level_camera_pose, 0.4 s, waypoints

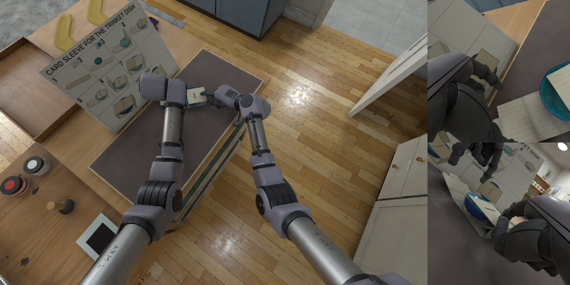R 2 707 458, -38 88 30, -69 -48 54, 0, tips 33 78 94, 26 110 121, 5 40 64, -11 38 59, -27 36 54. L -185 653 456, 3 100 1, 30 0 -95, 50, tips 15 -2 124, 24 -91 126, 5 -44 71, -11 -40 64, -27 -38 58. Base. Camera 727, 0 93 36, 100 0 0
R500677365462588530431452554000t500500500i500500500m500500500r500500500l500500500 L454663364503600501530500405050t500500500i500500500m500500500r500500500l500500500 B500500500

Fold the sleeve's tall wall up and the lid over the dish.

R501678364463588529430453554000i499493503r500500501 L450662364504600503523502403052t500501500m500501503r500500502l500500502
